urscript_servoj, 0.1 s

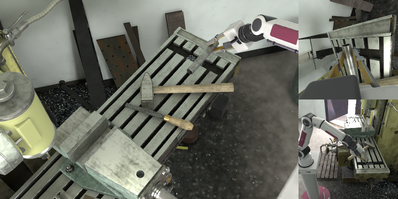R joints 23 18 97 30 29 45, 642 -192 1096, 65 -1 -76, -76 0 -65, 28. Camera 188 714 2173, 39 -42 -82, -79 -62 -6
servoj([0.4038, 0.3205, 1.7009, 0.5290, 0.5061, 0.7895])
rq_move(205)

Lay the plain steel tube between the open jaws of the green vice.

servoj([0.3725, 0.2984, 1.6880, 0.4781, 0.5252, 0.8704])
rq_move(253)
